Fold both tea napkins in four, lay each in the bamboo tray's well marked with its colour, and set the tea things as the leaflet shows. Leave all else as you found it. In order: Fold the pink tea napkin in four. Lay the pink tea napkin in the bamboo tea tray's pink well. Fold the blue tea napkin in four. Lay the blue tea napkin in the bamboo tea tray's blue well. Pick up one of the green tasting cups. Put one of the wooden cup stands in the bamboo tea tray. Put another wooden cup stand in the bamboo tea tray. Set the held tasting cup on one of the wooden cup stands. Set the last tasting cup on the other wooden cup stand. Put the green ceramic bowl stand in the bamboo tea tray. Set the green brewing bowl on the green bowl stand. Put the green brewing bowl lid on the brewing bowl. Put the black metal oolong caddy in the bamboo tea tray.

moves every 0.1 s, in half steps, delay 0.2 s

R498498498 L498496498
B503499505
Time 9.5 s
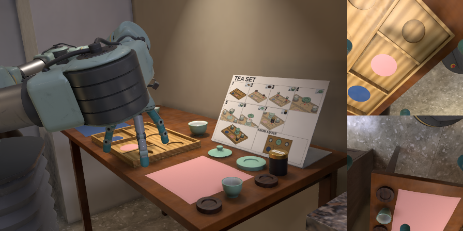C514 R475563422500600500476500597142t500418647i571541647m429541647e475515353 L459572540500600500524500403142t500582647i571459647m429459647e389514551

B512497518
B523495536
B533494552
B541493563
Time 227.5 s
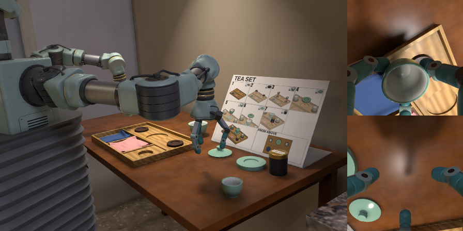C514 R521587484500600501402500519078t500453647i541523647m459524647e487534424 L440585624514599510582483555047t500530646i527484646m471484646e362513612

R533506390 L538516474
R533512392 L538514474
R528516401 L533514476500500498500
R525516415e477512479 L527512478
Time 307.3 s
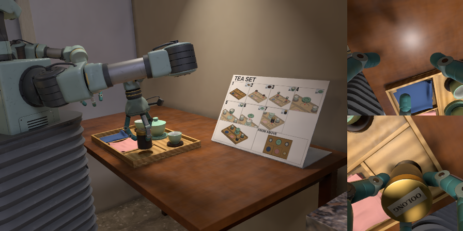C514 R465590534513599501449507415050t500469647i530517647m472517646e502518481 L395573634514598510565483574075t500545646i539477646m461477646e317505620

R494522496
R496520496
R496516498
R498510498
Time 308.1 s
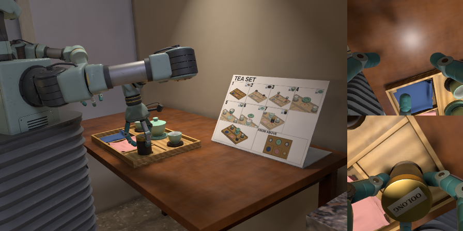C514 R464596533513599500449507415050t500469647i530517647m472517646e502521482 L395573634514598510565483574075t500545646i539477646m461477646e317505620

R498502500t501516494i479488492m517489493
R500506500
R500510500
R500514500
R498514500
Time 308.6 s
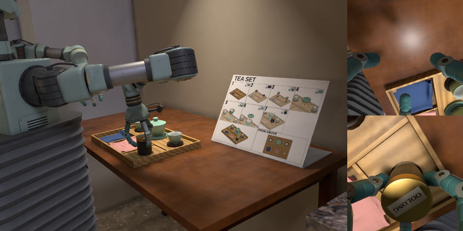C514 R465597533513599500448507415049t500469646i530517647m473517645e502522482 L395573634514598510565483574075t500545646i539477646m461477646e317505620

R498508500
R498506498
R498506498
hold
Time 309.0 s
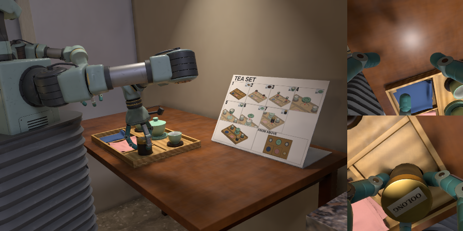C514 R465599534513599500449507415050t500469646i530517647m472517646e502523483 L395573634514598510565483574075t500545646i539477646m461477646e317505620

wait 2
R498502498t500508498i489494497m509495498
R498500498t500499500i499500500m501500500
Rt500498500i501501500m499501500
Rt500498500i502501500m498501500
R498498498t500497500i503501500m497502500
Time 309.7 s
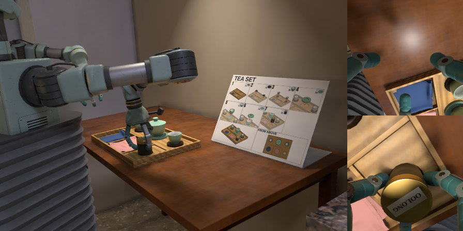C514 R465599534513599500449507415052t500467647i531518647m472517646e502523483 L395573634514598510565483574075t500545646i539477646m461477646e317505620

R498492498t500491500i506504500m493504500
R498480500t500486500i510506500m488506501
R496466500t500489500i507505500m490505501
R494448500
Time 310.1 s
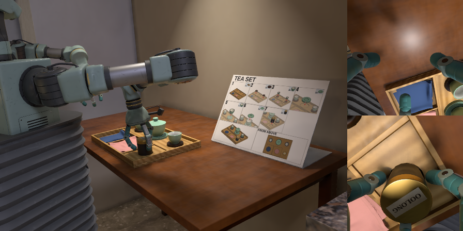C514 R465599533513599500449507415063t500461647i536520647m467520646e502523483 L395573634514598510565483574075t500545646i539477646m461477646e317505620

R494434498
R494426498i501500500
R494428498e494456494
R494442498
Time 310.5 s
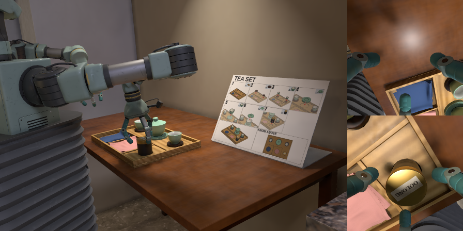C514 R464591534513599501449507415079t500452647i541524647m459524647e502520482 L395573634514598510565483574075t500545646i539477646m461477646e317505620

R496456500
R496474500
R498486500
hold
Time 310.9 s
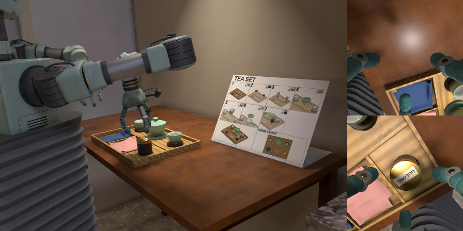C514 R463582533513599501449507415079t500452647i541524647m459524647e501513480 L395573634514598510565483574075t500545646i539477646m461477646e317505620

hold
hold
R513490483500506502500
R530478466502512502500
R550466443502520504500
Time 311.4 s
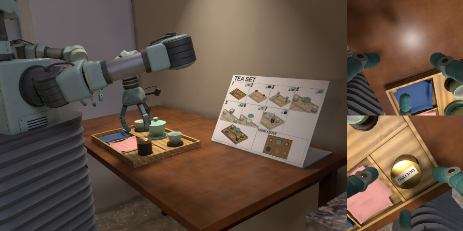C514 R463581533513599501449507415079t500452647i541524647m459524647e501512480 L395573634514598510565483574075t500545646i539477646m461477646e317505620

R563458424504524506500
R567458412504528506500
R568462406502530506500
R562468404502532506500
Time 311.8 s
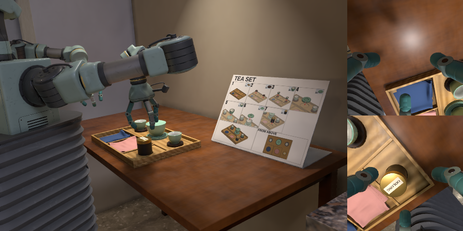C514 R472575524510600501439507421080t500452647i541524647m459524647e501514466 L395573634514598510565483574075t500545646i539477646m461477646e317505620

R558472399500536506500
R554476395500538504500
R549476389500538502500
R545480384500538502500
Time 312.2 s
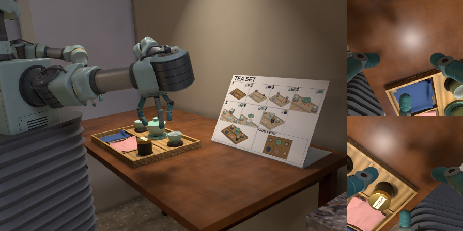C514 R483570508506600501425505434080t500452647i541524647m459524647e497521442 L395573634514598510565483574075t500545646i539477646m461477646e317505620

R541482382500538504500
R537486382500540504500e441550416
R533488382500540504500e433526414
R529490380500540502500e425502413
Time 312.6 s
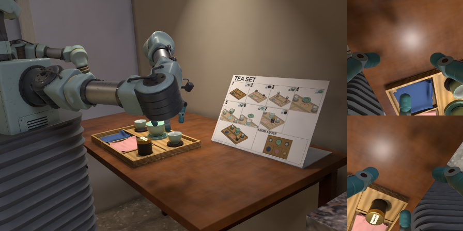C514 R491568489503600501412503452080t500452647i541524647m459524647e488534425 L395573634514598510565483574075t500545646i539477646m461477646e317505620

R527490379498540502500e421484415
R521490379498540500500e415470419
R515488381498540500500e412462425
R509490388498538500500e416458433
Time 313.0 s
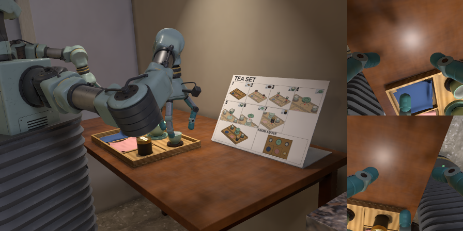C514 R497567469501600501403501474080t500452647i541524647m459524647e476537410 L395573634514598510565483574075t500545646i539477646m461477646e317505620

R504492402498534500500e425462447
R501494422500526500500e440472462 Le504500500
R497494442500520500500
R498498464
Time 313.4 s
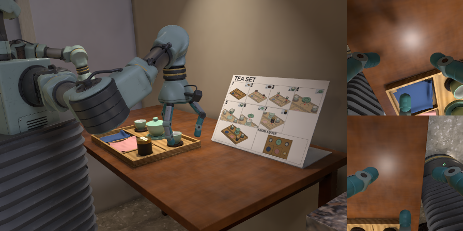C514 R499565450500600500400500496080t500452647i541524647m459524647e461531398 L395573634514598510565483574075t500545646i539477646m461477646e317505621

hold
hold
hold
hold
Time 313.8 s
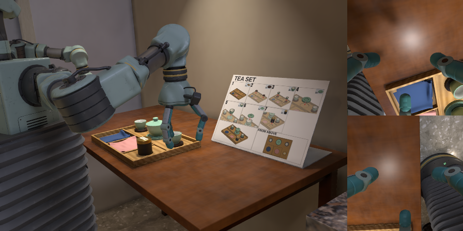C514 R499565444500600500400500502080t500452647i541524647m459524647e455529394 L395573634514598510565483574075t500545646i539477646m461477646e317505621

hold
R496496500
hold
R496496502
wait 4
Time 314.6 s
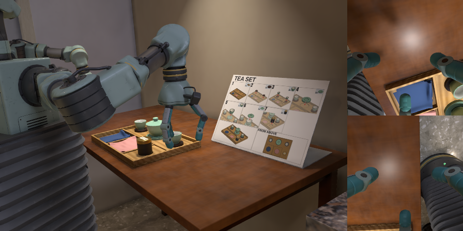C514 R499565445500600500400500502080t500452647i541524647m459524647e455529394 L395573634514598510565483574075t500545646i539477646m461477646e317505621

hold
hold
hold
hold
